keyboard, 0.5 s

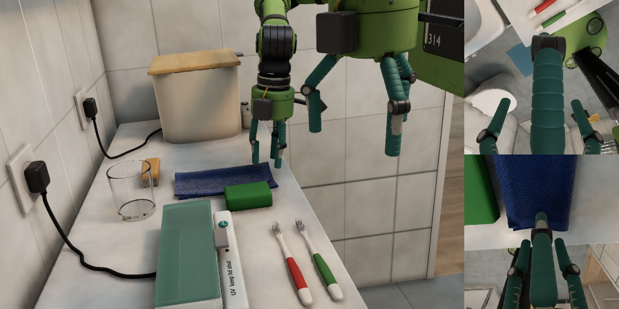R 44 345 797, -12 99 -1, -57 -6 82, 42. L 132 170 431, 0 100 0, -10 0 99, 102. Camera 1233, -4 38 92, 100 9 0

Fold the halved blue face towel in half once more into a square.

R> f24
